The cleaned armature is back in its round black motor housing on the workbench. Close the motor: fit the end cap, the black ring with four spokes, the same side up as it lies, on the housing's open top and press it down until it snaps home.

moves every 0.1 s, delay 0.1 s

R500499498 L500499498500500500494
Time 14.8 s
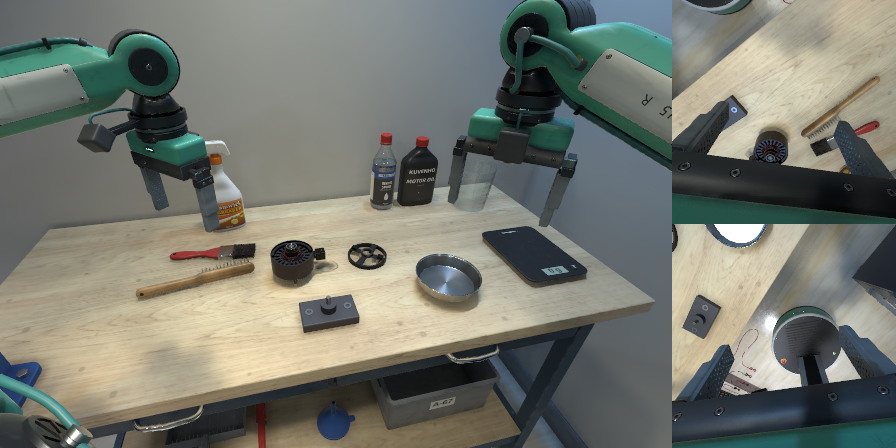C532 R558560351500600500585500447110e605537278 L443568361500600500415500553110e368530308

L502504500503502497500
L506511503508505491493e489530499
L510520507511508488500e487532495
R500499498 L514527510512510489494
L520534515511511491500
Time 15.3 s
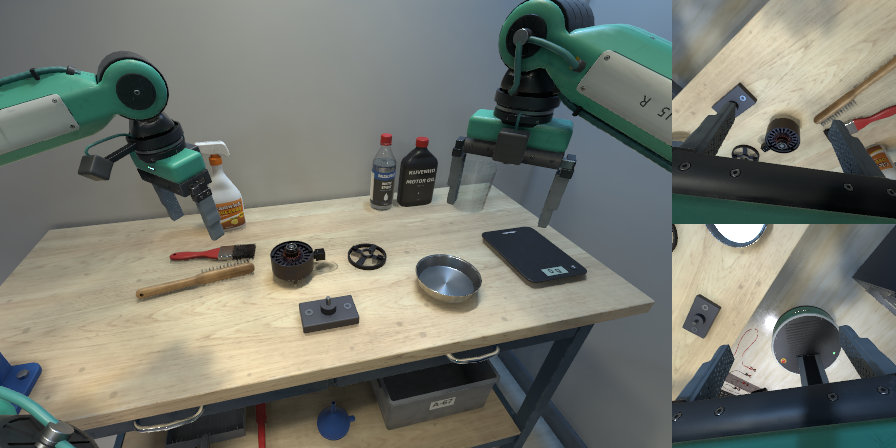C532 R557560351500600500585500447110e605537278 L447577364515598513422504562092e364541305

L526538520511513493493
L529538524510515495500
L531533526509516498494
L533527527507516500500
L536523528506516502500e537582549
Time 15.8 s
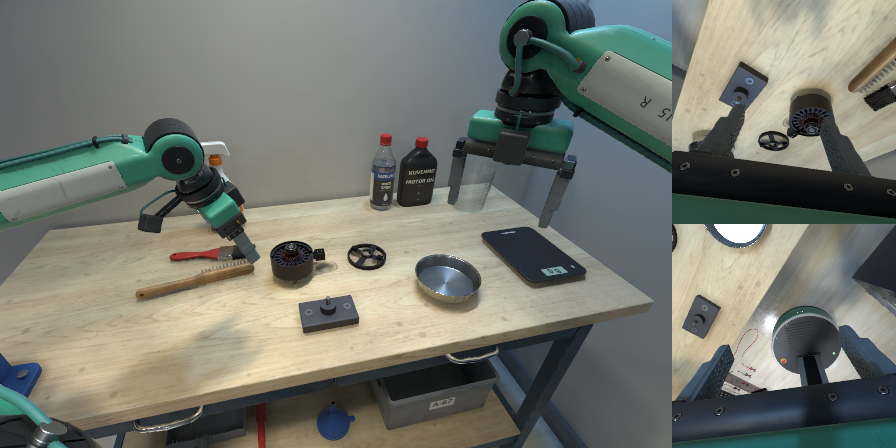C532 R558560351500600500585500447110e605537278 L460594376527594522440498580079e366553314

L538518530505516505494e549577549
L541512532504516506500
L543509533502516507493
L544508533501516508500
R500499498 L542505531501515509494
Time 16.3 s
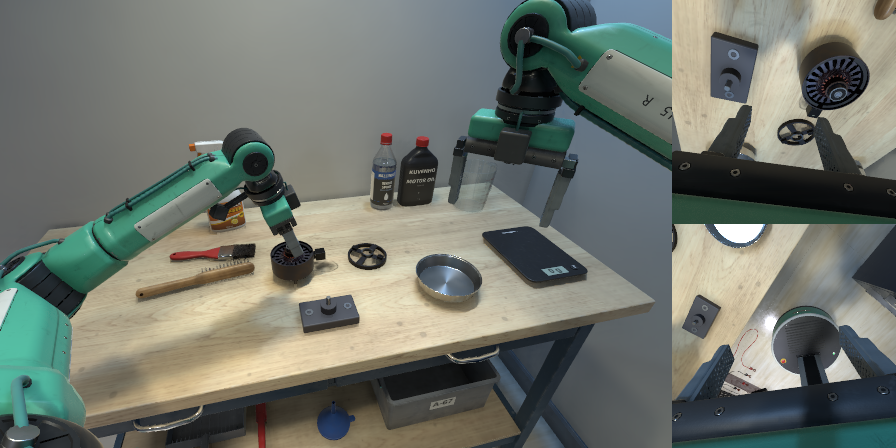C532 R558560351500600500585500447110e605537277 L482602393525595519467490594066e392587338

L541503530500515509500
L540502531498516509500
L538503532497516509500
L538505532497515509500
L539507532498515508500
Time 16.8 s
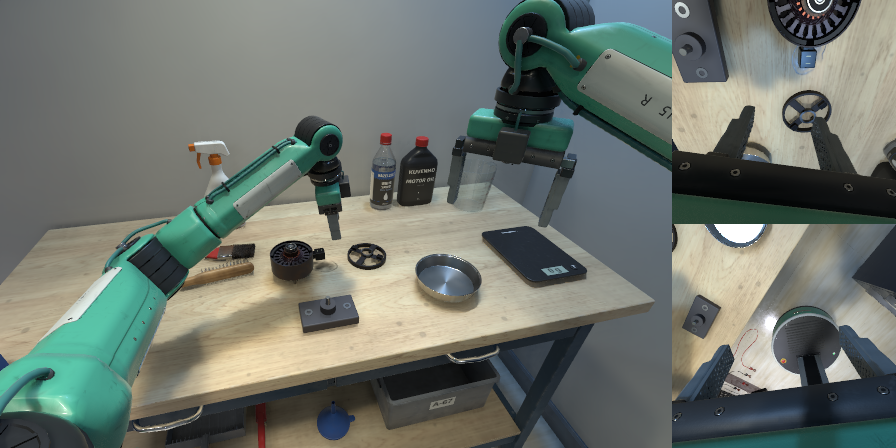C532 R557560351500600500585500447110e605537277 L503605411513599510498490599060e424589353

L538512530498516507503
L535520528497516507500
L527527523497516506495
L516529515498517505500
R500499498 L507527507499517503500
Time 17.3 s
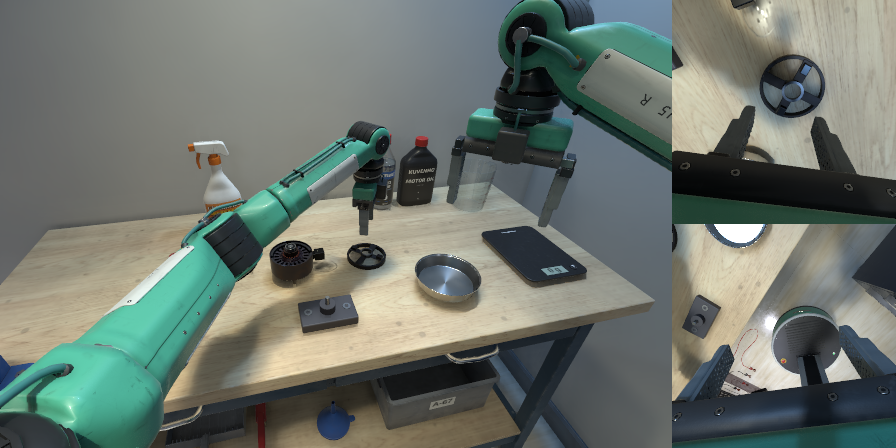C532 R557560351500600500585500447110e604537277 L521615426503600502529498596058e455581359

L501522502499517502500
L500516499500515501500
L500509498500511500500
L500504498500507500500
hold
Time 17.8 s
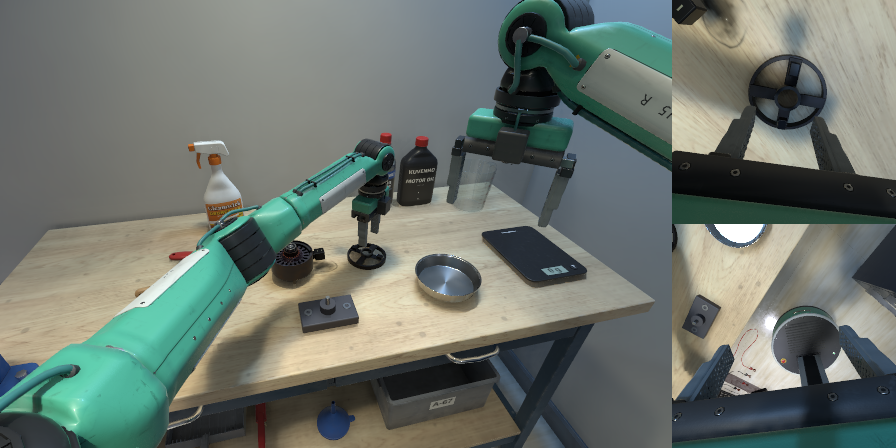C532 R557560351500600500585500447110e605537277 L522625427500600500554500584058e461583358

hold
L500499498
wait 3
L500497496
hold
hold
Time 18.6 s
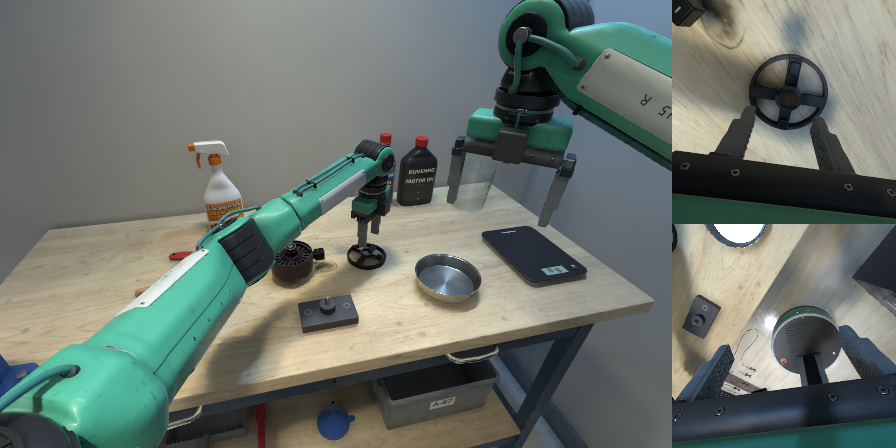C532 R557560351500600500585500447110e604537277 L522625427500600500554500584058e460583358

hold
L500501498
L499505499
L499510501
L498515502
L499518502
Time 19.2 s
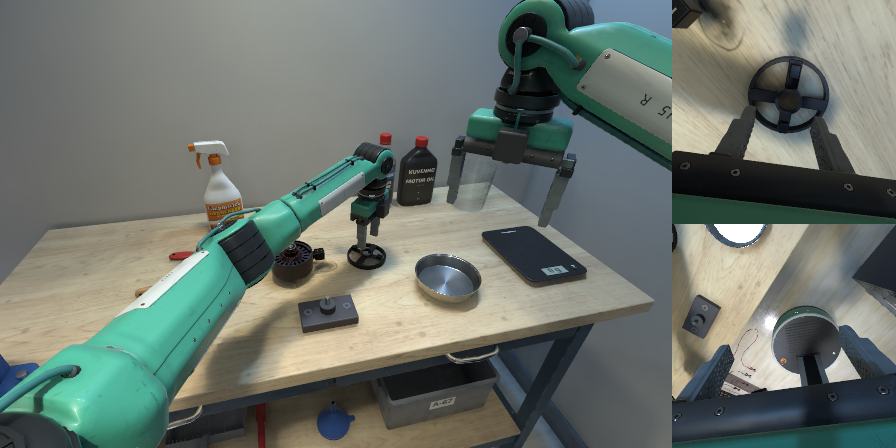C532 R557560351500600500585500447110e604537277 L522627427500600500554500584058e460584358

L499517501
L500513500
L500510499
L500507498
L500504498
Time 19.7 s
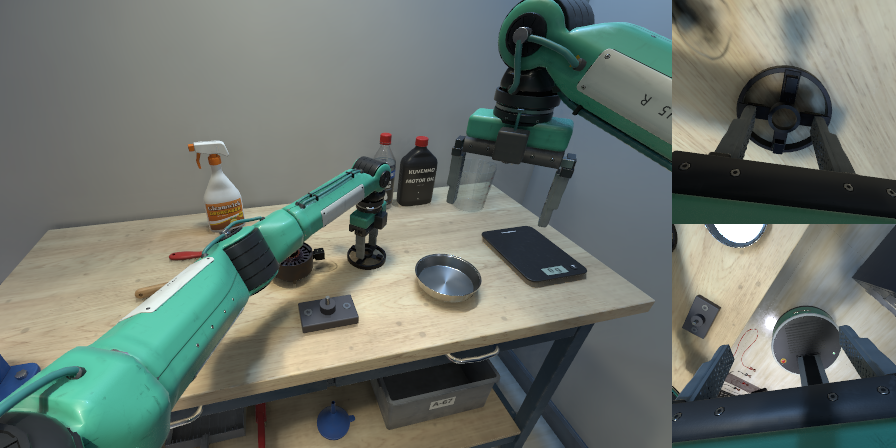C532 R557560351500600500585500447110e604537277 L521636429500600500554500584058e462587357

L500501498500500500460
L500499498500500500460
L500498498501500500460
L500498498501500500490
L500499498500500500490
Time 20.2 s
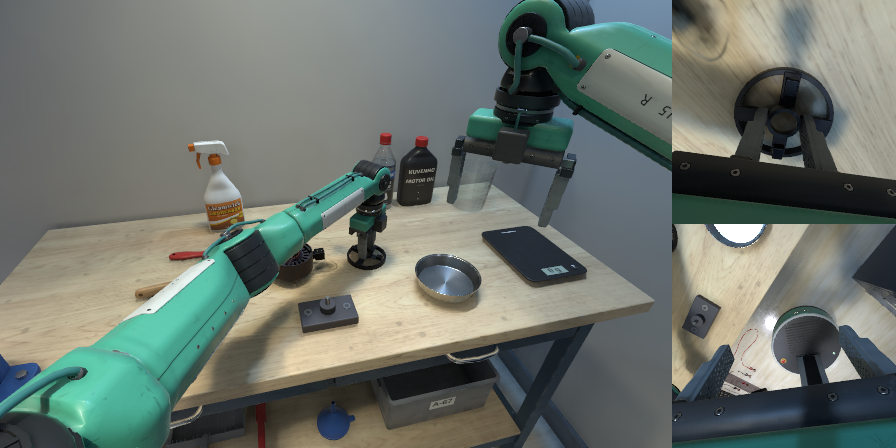C532 R557560351500600500585500447110e604537277 L521637429500600500554500584034e461588356

L500499498500500500490
hold
hold
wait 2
L500493498
L499486498
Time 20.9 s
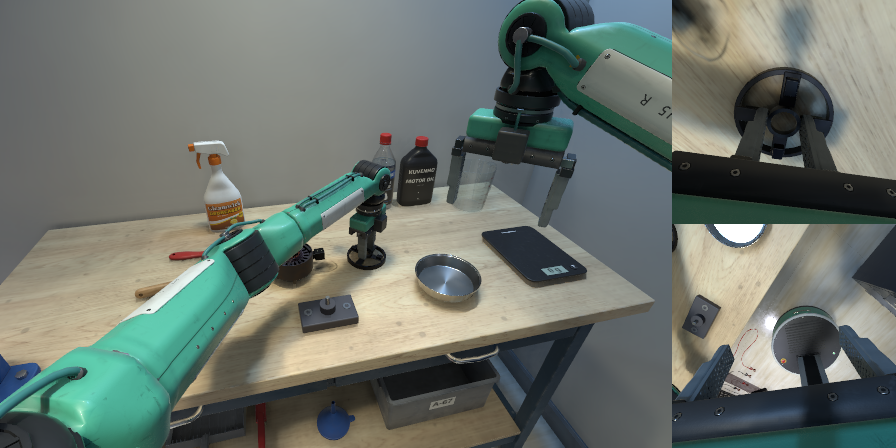C532 R557560351500600500585500447110e604537277 L521637429500600500554500584034e462588356

L495476497
L490469495
L485461493
L480457491
L473459488
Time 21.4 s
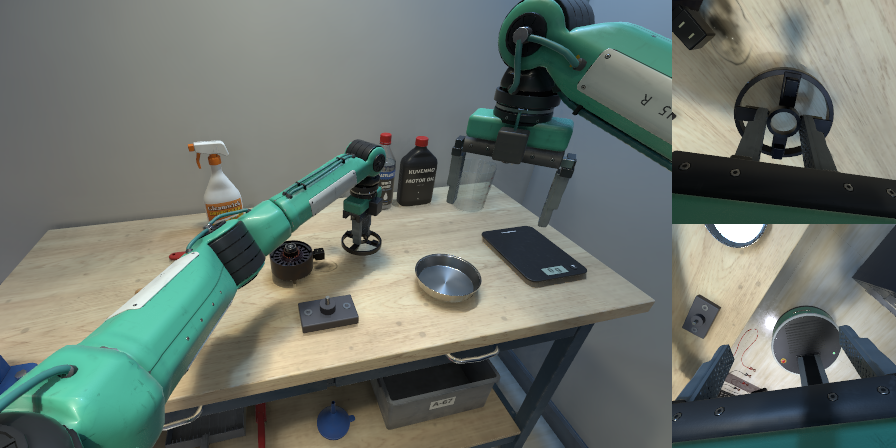C532 R557560351500600500585500447110e604537277 L515620426500600501554500584034e453584358

L465465486
L458476484e459496498
L453483483e450491496
L451491482e445486493
L452495481e448490489
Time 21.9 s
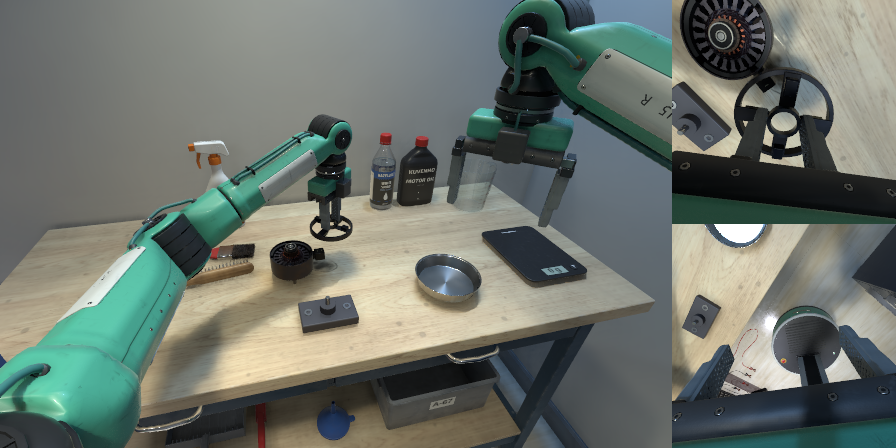C532 R557560351500600500585500447110e605537277 L495609420500600501554499584034e434581357

L457499482
L464502485
L473505490
L481507493
L490509495
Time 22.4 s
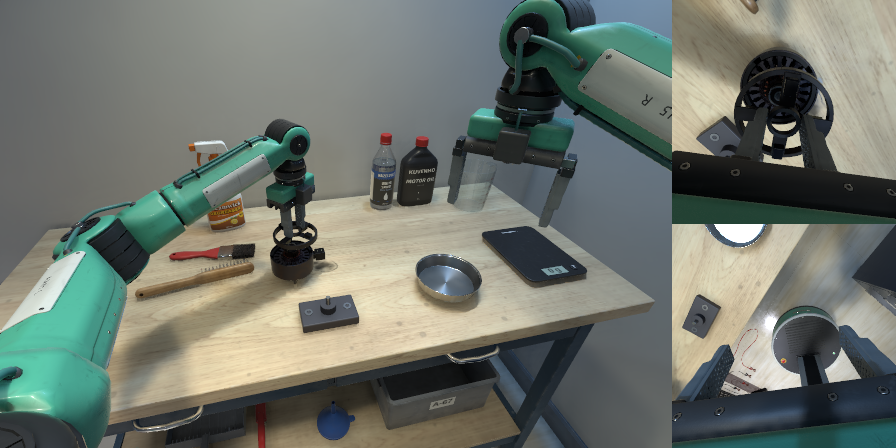C532 R557560351500600500585500447110e605537277 L476610413500600500554500584034e412579351

L496508498
L500507499
L500504499
hold
hold
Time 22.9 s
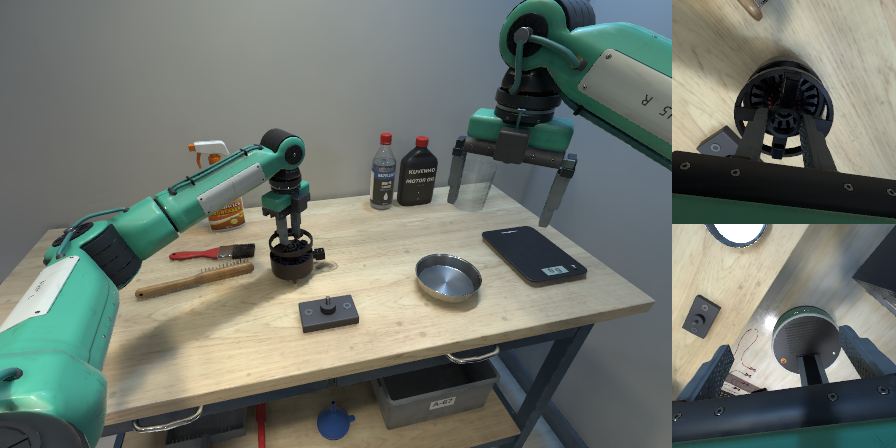C532 R557560351500600500585500447110e605537277 L474614413500600500554500584034e409580350

hold
L500500499
L500502499
L500504499
L500504499
L500504499
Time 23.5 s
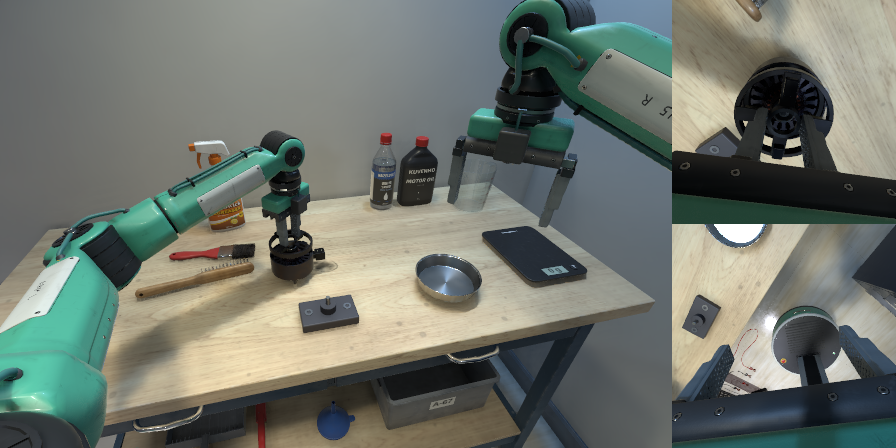C532 R557560351500600500585500447110e605537277 L474616413500600500554500584034e408581349

L500504498
L500504498
L500504499
L500503499
L500503498
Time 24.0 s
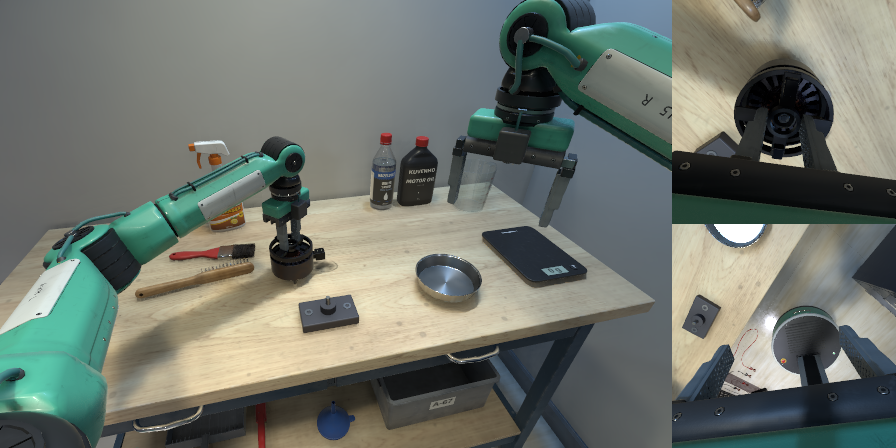C532 R557560351500600500585500447110e605537277 L474619413500600500554500584034e408582349

L500503498
L500504498
L500505499
L500504499
L500504499
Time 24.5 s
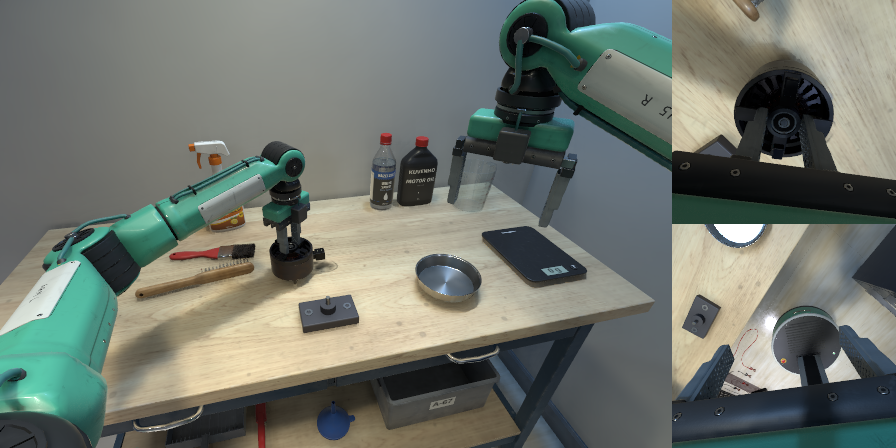C532 R557560351500600500585500447110e605537277 L474621413500600500554500584034e408583349

L500506498
L500508498
L500499499
hold
hold
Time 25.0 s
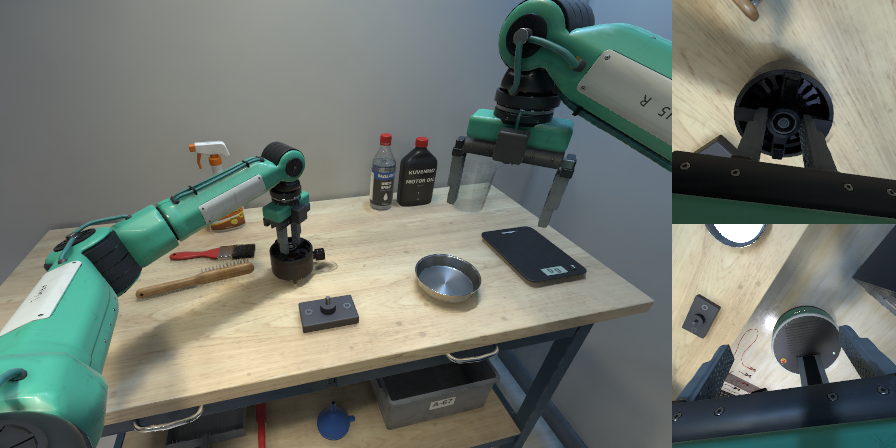C532 R557560351500600500585500447110e605537278 L474621414500600500554500584034e408583349

hold
hold
L500497499
L500496499
hold
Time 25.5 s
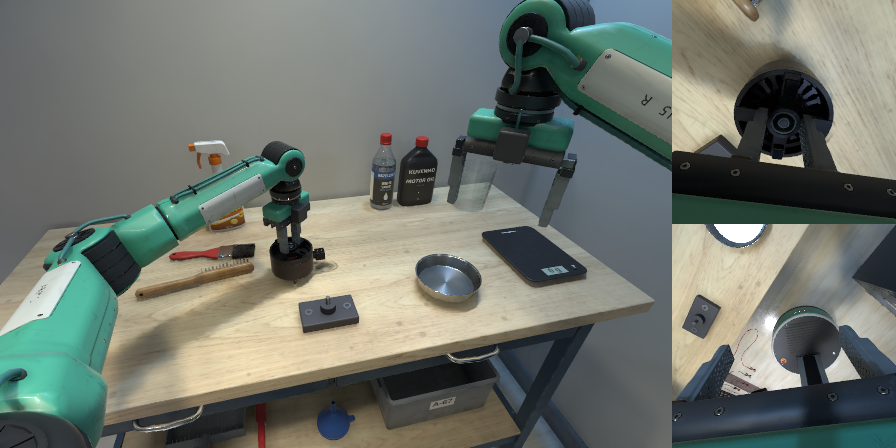C532 R557560351500600500585500447110e605537277 L474621413500600500554500584034e408583349

hold
hold
L500497499500500500515
hold
hold
L501499498501500500533
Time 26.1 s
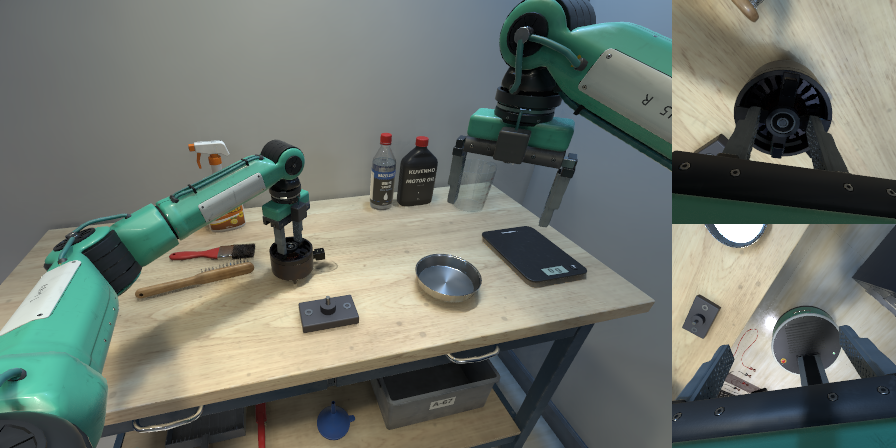C532 R557560351500600500585500447110e605537277 L474620413500600500554500584049e408582349

L501495499
L501489499500500500523
L501480498
L500472497500500500511
L500465494
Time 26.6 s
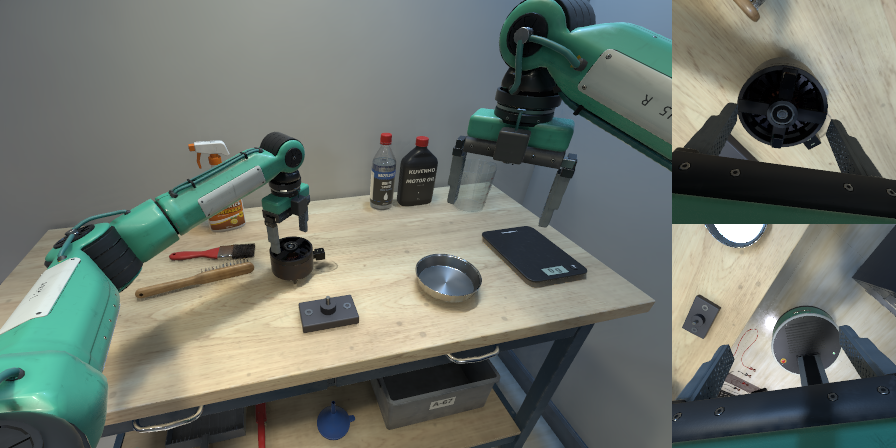C532 R557560351500600500585500447110e605537277 L474613413500600500554500584104e409580350

L500460491500500500506e502482504
L499458486e496474502
L497459482e492471500
L497466481e491475498
L498472482e493478498
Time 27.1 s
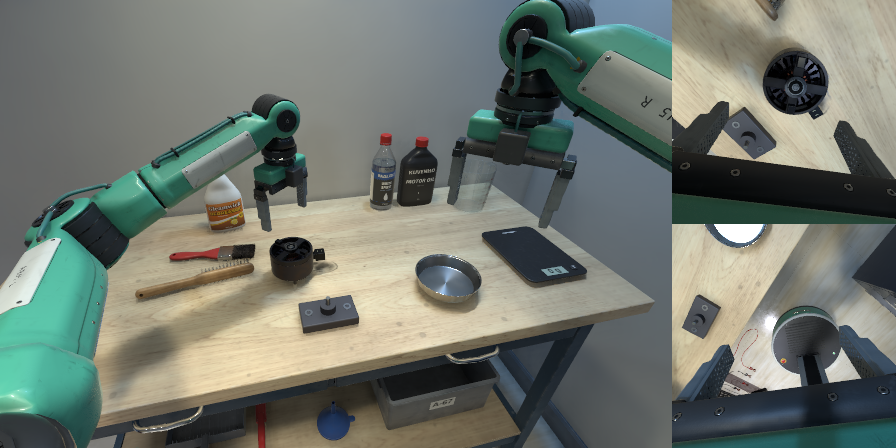C532 R557560351500600500585500447110e605537277 L473593407500600500554500584110e405568350

L499480485e495486498
L498486489e497493499
L499493494
hold
hold
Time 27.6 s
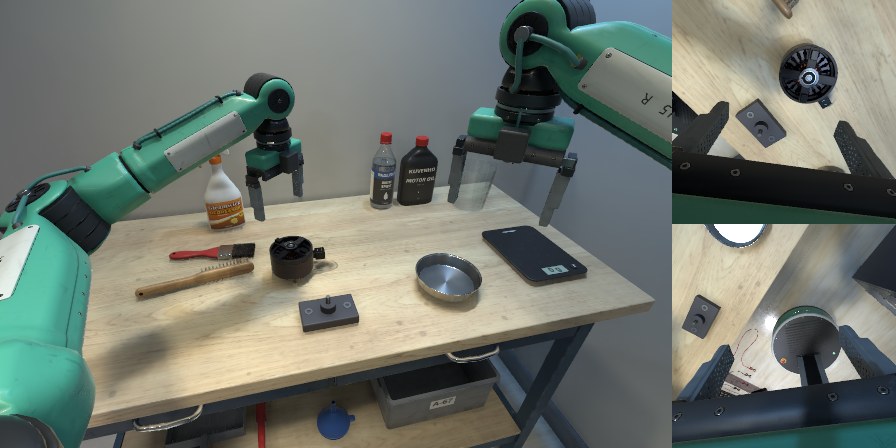C532 R557560351500600500585500447110e605537277 L472587402500600500554500584110e403563349

L500498498
hold
hold
hold
hold
hold
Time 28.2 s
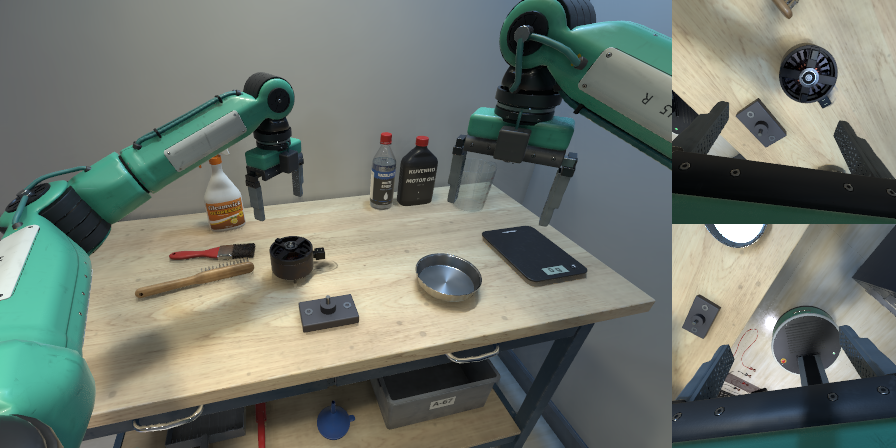C532 R557560351500600500585500447110e605537277 L472586402500600500554500584110e403563349

hold
hold
hold
hold
hold
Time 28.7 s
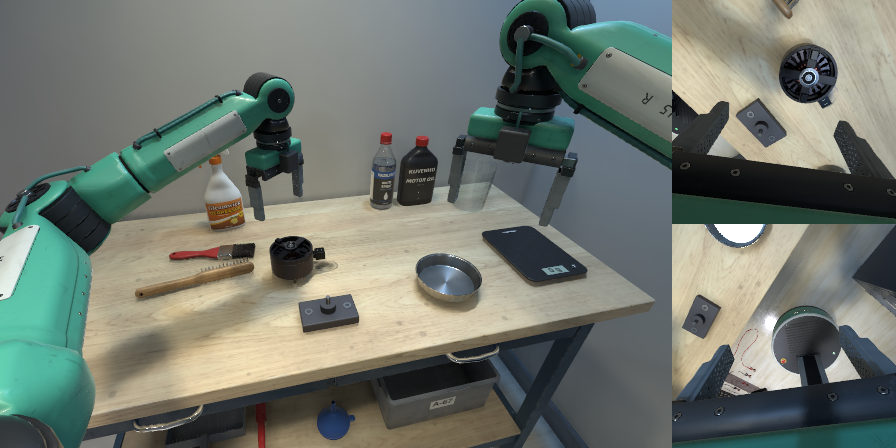C532 R557560351500600500585500447110e605537277 L472587402500600500554500584110e403563349

done
